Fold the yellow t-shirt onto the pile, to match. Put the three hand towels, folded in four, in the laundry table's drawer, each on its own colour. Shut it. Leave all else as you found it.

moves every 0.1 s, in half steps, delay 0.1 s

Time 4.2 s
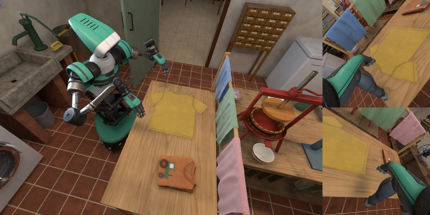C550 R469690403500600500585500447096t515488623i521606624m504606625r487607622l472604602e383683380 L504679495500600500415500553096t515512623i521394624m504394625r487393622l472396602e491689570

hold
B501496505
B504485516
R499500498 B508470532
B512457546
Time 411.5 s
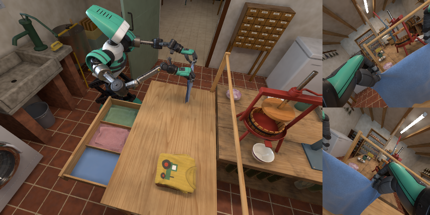C550 R560668459556583501582444490000t516540624i522553626m504553625r488552620l472549609e438675437 L571668509551583476421556524000t516460624i522447626m504449625r488448620l472451609e499677600

R468544508 L468544508501500504500
R465542507501500504500 L465542507501500504500
R463542509501500504500e470514478 L465538507501500504500
R462538510501498504500 L462536507501500504500
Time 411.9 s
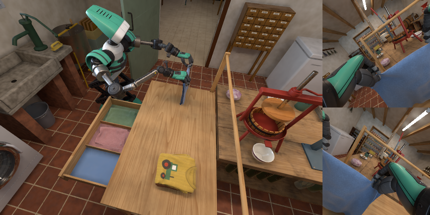C550 R554677460554584501584447489000t516540624i522553626m504553625r488552620l472549609e433680433 L564677510548585476419553525000t516460624i522447626m504449625r488448620l472451609e498681605

R461536508501498504500 L459538510501500504500
R459534510501500504500 L458534508501500504500
R459534510 L459536510e492512522
R459534510501500504500 L458534508
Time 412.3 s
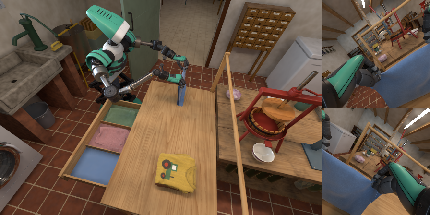C550 R545685462551586502585449489000t516540624i522553626m504553625r488552620l472549609e426683429 L556685512546586477417551525000t516460624i522447626m504449625r488448620l472451609e496685609

R458534508 L458534511500500503500
R456534509 L456534509501500504500
R456534509501500502500 L456534509
R455534511 L455532508
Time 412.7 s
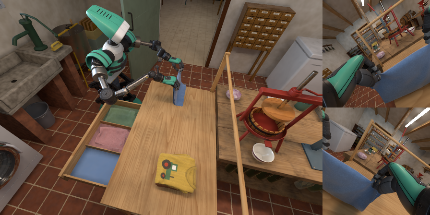C550 R537692464550587502586450489000t516540624i522553626m504553625r488552620l472549609e419686426 L548692514544587477417549525000t516460624i522447626m504449625r488448620l472451609e494688613

R455534511500500503500 L453532509
R455532511 L455532511501500502500
R456530509 L455532511e491508517
R456532509501500502500 L456532509500500503500
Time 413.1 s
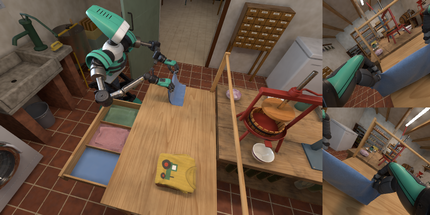C550 R528699466549587502587451489000t516540624i522553626m504553625r488552620l472549609e412688424 L538699516544587477416549525000t516460624i522447626m504449625r488448620l472451609e492692616

R456532509 L456532509500500503500
R458532508501500504500 L456532509
R458530508 L459530510502500503500
R459530510 L462530510
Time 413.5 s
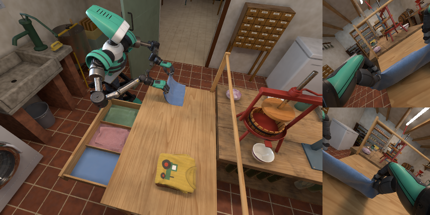C550 R519706468548587503587452488000t516540624i522553626m504553626r488552620l472549609e404690422 L529706518543588477416548525000t516460624i522447626m504449625r488448620l472451609e490694620

R461532508500498503500e468492492 L462530510501500504500
R461532508501498504500 L461532508
R462530507501500504500 L462530507501500504500
R461530508501500504500 L462530507
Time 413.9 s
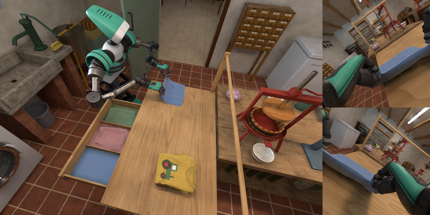C550 R510712470547588503588454489000t516540624i522553626m504553626r488552620l472549609e397689420 L521712520541589478415546525000t516460624i522447626m504449625r488448620l472451609e488697621

R463528509501500504500 L465530507501500504500e492506506
R463528509501500504500 L465530507501500504500
R468528508501500504500 L465528507502500503500
R468528508 L467526506
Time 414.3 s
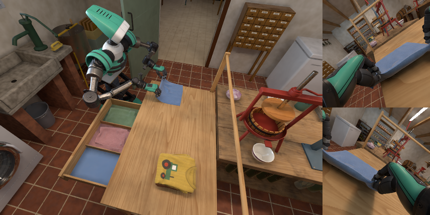C550 R503719472544590504589456488000t516540624i522553626m504553626r488552620l472549609e392688420 L514718521538590478413543525000t516460624i522447626m504449625r488448620l472451609e486699623

R469524507 L469524507501500502500
R469522507 L469520507
R471520505 L469520507
R471520505 L471520505
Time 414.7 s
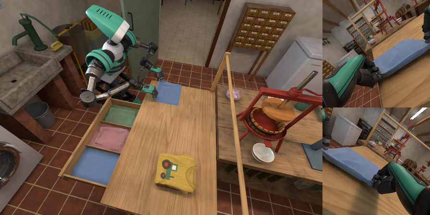C550 R496724473543590504590457488000t516540624i522553626m504553626r488552620l472549609e387688420 L507724523538590479413542526000t516460624i522447626m504449625r488448620l472451609e484702623

R474520506 L474518506
R478516505 L478516505
R484512505 L483512504
R490506503 Lt501484494
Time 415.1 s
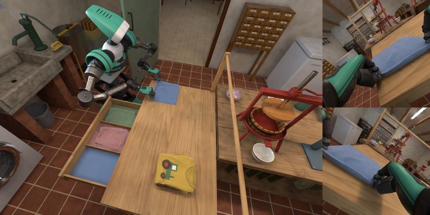C550 R491728474543590504590458488000t516540624i522553626m504553626r488552620l472549609e383687419 L502727524538590479413542526000t516460624i522447626m504449625r488448620l472451609e482705624

L496502501
hold
hold
R500498500499500506500t501514495i498490496m500497498r499502501l500502500 L498498501502500506500t501486495i499508497m500503498r500498501l500498500
